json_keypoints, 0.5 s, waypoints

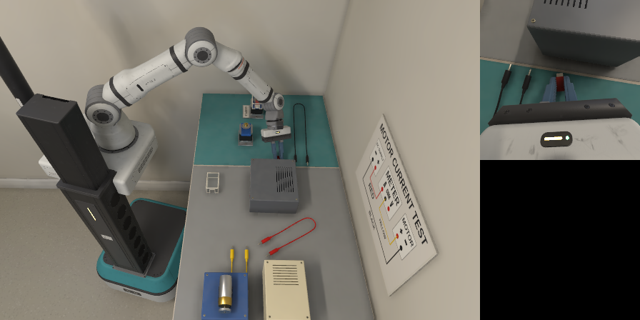R 213 -616 23, -52 -28 -81, -48 88 0, 15. Base. Camera -666 -679 1045, 62 16 -77, 26 -97 1
{"arm": {"points": [274.9, -582.5, 120.1, 220.8, -631.5, 23.2, 204.2, -601.0, 23.4]}, "base": [0.0, 0.0, 0.000]}

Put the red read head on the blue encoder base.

{"arm": {"points": [299.8, -541.7, 197.7, 241.0, -581.6, 100.5, 232.8, -563.4, 100.0]}, "base": [-0.2, 0.0, 0.000]}
